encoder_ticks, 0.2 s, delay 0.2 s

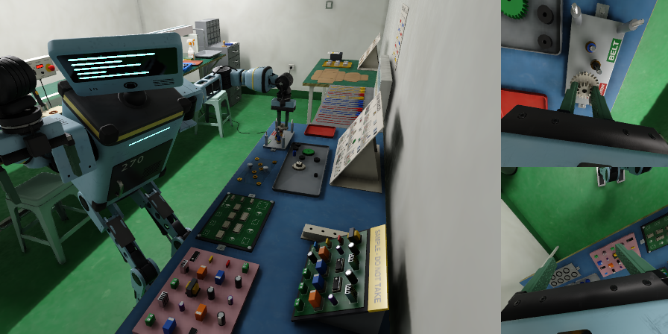R joints 29 123 32 104 130 -105 30, 379 -395 345, 0 0 -100, 0 100 0, 110. L joints 103 107 -71 94 -84 90 -88, 309 670 87, 0 0 -100, -97 -23 0, 26. Torso joints 328. Base. Camera 1027 -575 682, -51 69 -51, 81 59 -2
2379,3453,2415,3227,3532,857,2388,110,3217,3265,1240,3120,1089,3070,1042,26,328,0,0,2048

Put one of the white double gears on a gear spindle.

2379,3453,2415,3227,3532,857,2388,110,3209,3265,1225,3122,1090,3047,1042,0,328,0,0,2048
